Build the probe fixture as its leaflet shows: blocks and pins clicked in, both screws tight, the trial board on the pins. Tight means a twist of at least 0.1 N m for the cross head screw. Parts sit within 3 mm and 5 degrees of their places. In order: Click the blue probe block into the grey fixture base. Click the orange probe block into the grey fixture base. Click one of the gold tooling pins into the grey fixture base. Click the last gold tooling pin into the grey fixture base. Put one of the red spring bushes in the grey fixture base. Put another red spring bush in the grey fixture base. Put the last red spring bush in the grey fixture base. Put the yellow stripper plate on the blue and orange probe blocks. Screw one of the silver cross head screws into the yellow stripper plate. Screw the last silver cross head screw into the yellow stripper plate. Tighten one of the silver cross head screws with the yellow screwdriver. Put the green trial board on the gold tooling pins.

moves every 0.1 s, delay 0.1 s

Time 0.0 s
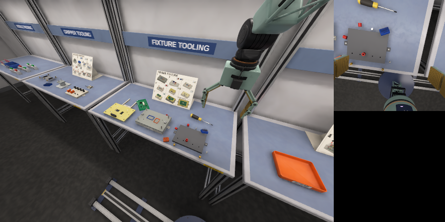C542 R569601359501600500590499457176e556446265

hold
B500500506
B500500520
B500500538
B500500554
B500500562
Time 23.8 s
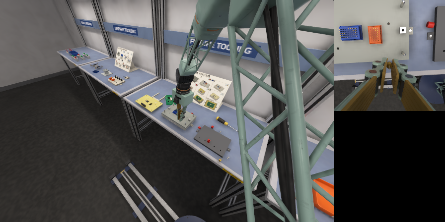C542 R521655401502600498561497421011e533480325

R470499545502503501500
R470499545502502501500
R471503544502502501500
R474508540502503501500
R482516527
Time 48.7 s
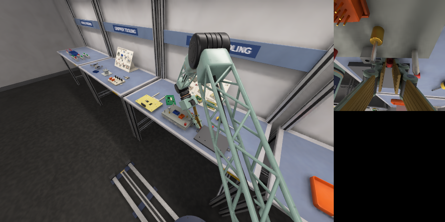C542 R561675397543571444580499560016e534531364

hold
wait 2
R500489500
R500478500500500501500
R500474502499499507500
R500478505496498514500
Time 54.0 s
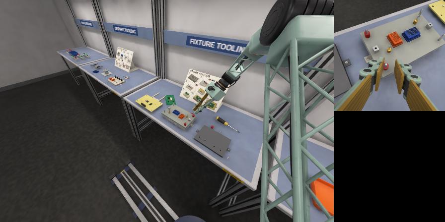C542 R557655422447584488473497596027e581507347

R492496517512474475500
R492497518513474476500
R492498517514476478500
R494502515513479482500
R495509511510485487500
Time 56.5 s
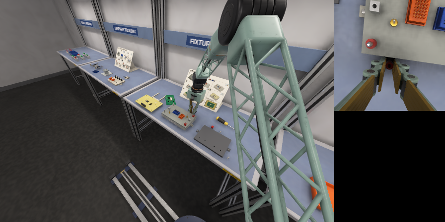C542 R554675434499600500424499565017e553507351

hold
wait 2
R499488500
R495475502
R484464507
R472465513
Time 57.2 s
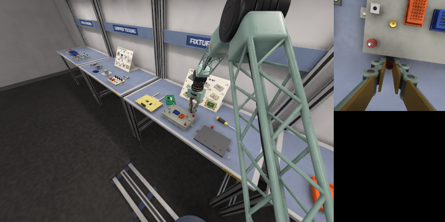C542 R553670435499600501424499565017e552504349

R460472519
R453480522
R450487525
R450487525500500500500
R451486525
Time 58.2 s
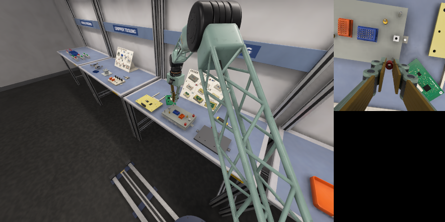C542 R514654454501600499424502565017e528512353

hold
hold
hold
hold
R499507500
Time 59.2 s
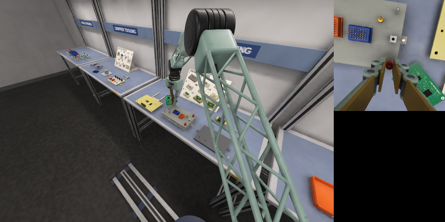C542 R512662454501600500424500565017e528516355

R500509500
hold
R500501500
hold
R500501500500500500514
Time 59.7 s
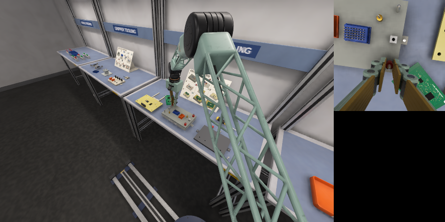C542 R512665454501600501424500565017e527517356

R500501500500500500510
hold
hold
R500498500
R501488500
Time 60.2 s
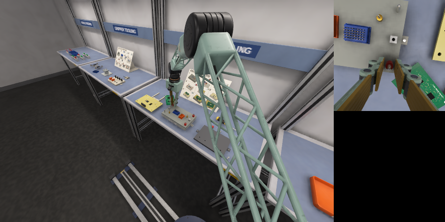C542 R512666454501600501424500565027e527518356

R502476499
R508463494
R516459488
R528467479499499500500
R537481472499497501500
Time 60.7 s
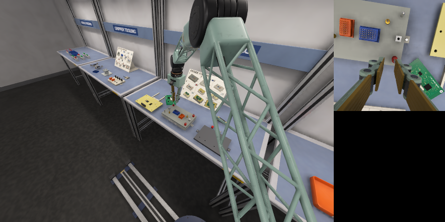C542 R517651451501600502424499565027e530508350

R542496468
R544503467498497500500
R544507467498497499500
R545507467498497499500
R544506467
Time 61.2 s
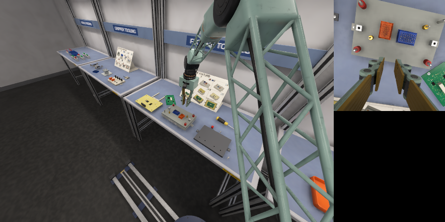C542 R539650435500600502420499560027e542495340

R543507468498498500500
R543507469498497499500
R544506468499497499500
R543506468499498499500
R544507467498498499500
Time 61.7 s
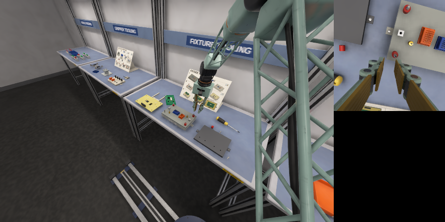C542 R562653418499600502418498557027e556487333

R544507467498497499500
R543507467
R542506468499498499500
R540507469499498499500
R531512477498498499500
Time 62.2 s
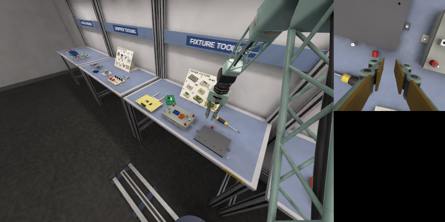C542 R584657402499600501415498553027e569482327

R519515486
R507513495
hold
hold
hold
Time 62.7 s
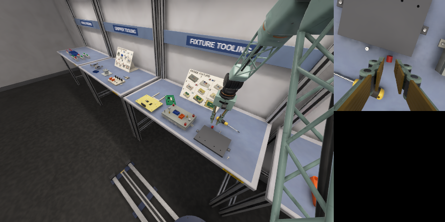C542 R591661396499600500415499552027e575483327

R501511503500500500507
R502522505
R502530505
R501528502
R501523500
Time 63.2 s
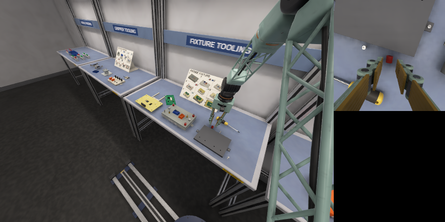C542 R591670398499600499415500552034e576488332

R501518500
R500509500
hold
hold
R500500500500500499490
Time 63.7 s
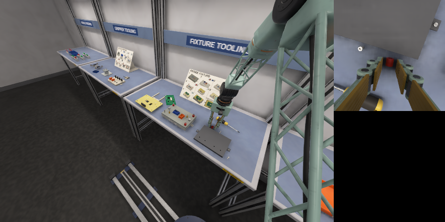C542 R592676398499600500415499552034e577493336

R500500500500500499475
hold
hold
hold
hold
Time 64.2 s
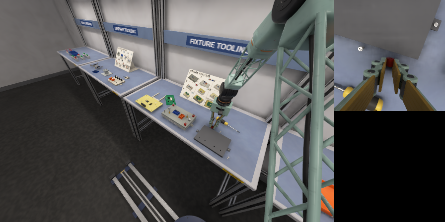C542 R592676398500600500415500552016e577493336

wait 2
R499490498
R497480497500501500500
R494477493500506500500
R492483489500512500500
R489490485499519501500
R487492482499525501500
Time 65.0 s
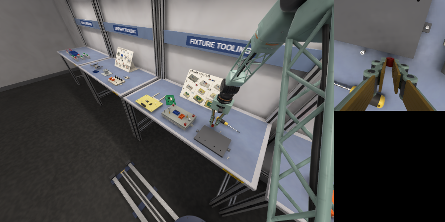C542 R589669395500600501420500559016e574486330

R486497482499528501500
R487499483499526500500
R490505487499517500500
R493512492499508500500
R497516496
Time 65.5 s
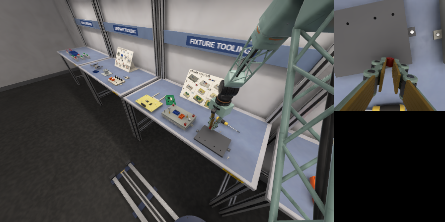C542 R583667387500600501451499587016e571482327

R499514498
R500508500
R500503500
hold
hold
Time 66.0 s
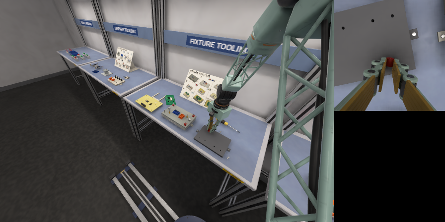C542 R582673386500600500453500588016e571485330

R500500500500500500515
R500500500500500500514
hold
hold
hold
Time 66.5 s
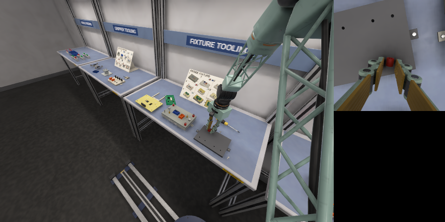C542 R582673386500600500453500588030e571485330

hold
R500493500
R500482500
R501476500497501502500
R502479500490502506500
R503487501483504511500
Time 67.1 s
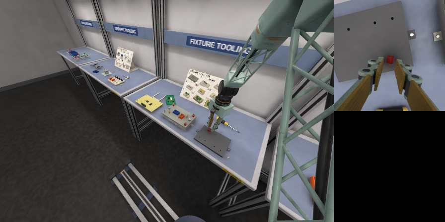C542 R583666386499600498454501589030e571482327

R502492501479504516500
R502494501478504521500
R502496502479504526500
R502496502481504529500
R502496501485504533500
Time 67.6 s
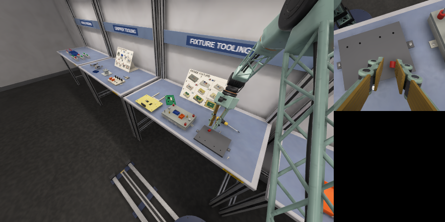C542 R584661386468588466456518588030e585496337

R502496501488504536500
R503495501492503539500
R502495502495503540500
R502496501498503531500
hold
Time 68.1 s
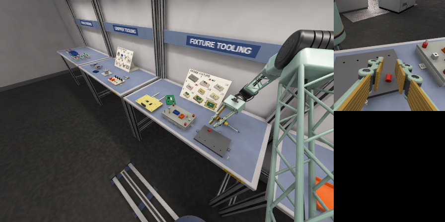C542 R585658387425550456452503587030e610527350

R499499499499502506500
hold
hold
R498503499502500496500
R496506499506501489500
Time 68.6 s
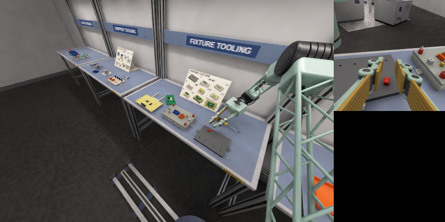C542 R585658387420543458453500588030e616535351

R495510499507501488500
R498516499505500490500
R500523501503500494500
R499524500
R500522500
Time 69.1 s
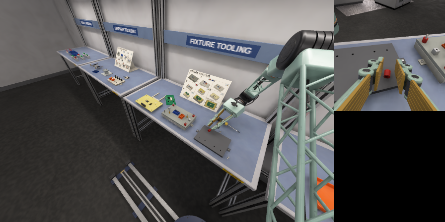C542 R584666387427557462454500589030e612528349

R500519501
R500510500
R500505500
hold
R500500500500500500479
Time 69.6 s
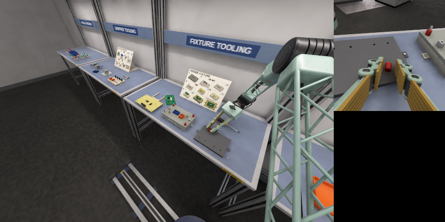C542 R583673387427557462454499589030e613533352

hold
hold
hold
hold
hold
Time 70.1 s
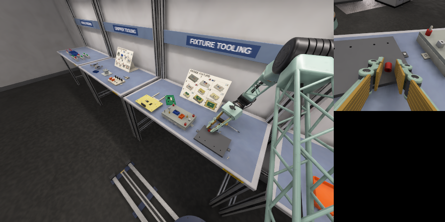C542 R583673387427557462454499589025e613533352

hold
hold
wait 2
R499488501
R497475502500500499500
R491469505498499496500
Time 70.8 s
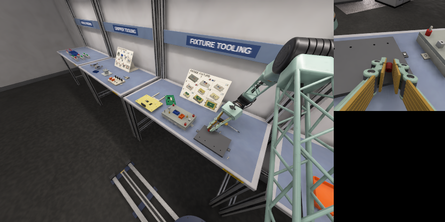C542 R583671387427556462454499589016e613532351

R482472508494499492500
R471481513488497486500
R462488517485496481500
R456494520484496477500
R453495522486498476500
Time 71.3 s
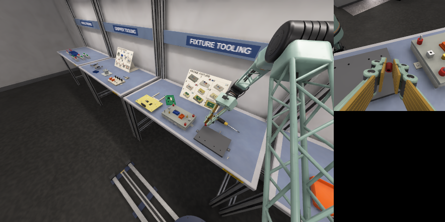C542 R573659392439564453454520587016e596522352

R452495522489499474500
R453495522492500473500
R453495522494501473500
R453495523496501473500
R452495523499502473500
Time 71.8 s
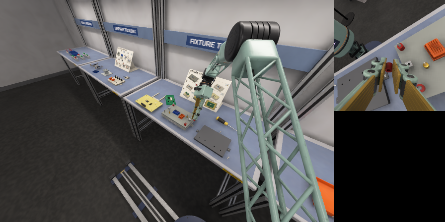C542 R549656403472574439472554579016e563523360

R453495522502503472500
R454495522505504472500
R453495523507504473500
R454495522509504474500
R454495521512505474500
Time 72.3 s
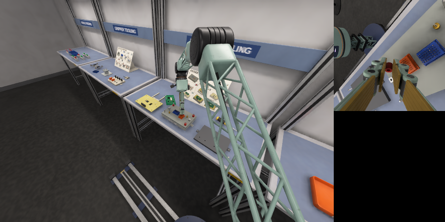C542 R525653415507581442506558582016e531527362

R455495522514505476500
R454495523516505477500
R455495523518506479500
R457496521520506480500
R464500518519505483500
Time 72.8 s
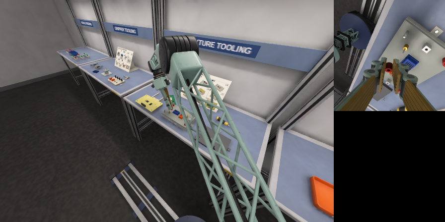C542 R501649426537584460534528590016e504532358

R472506514516503486500
R483515509510502492500
R490522505
R497518503
hold
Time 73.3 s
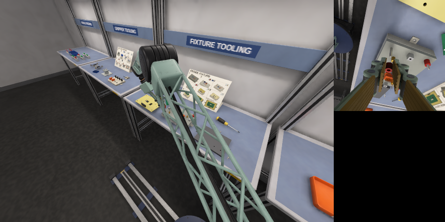C542 R488654433552582475543500590016e488539355

hold
hold
hold
hold
R500506500500500499500
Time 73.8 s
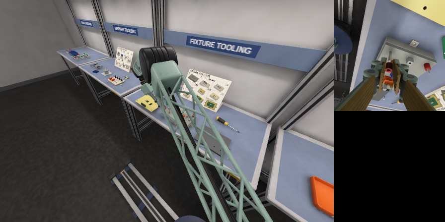C542 R488656433552582475543500590016e489539356

R499512500
R499517500
R499517500
R500516500
R500513500
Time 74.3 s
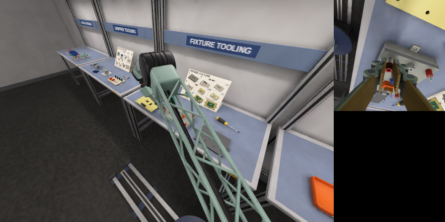C542 R487662433553581475543500590016e487544357

R500508500
hold
hold
hold
R500500500500500500514
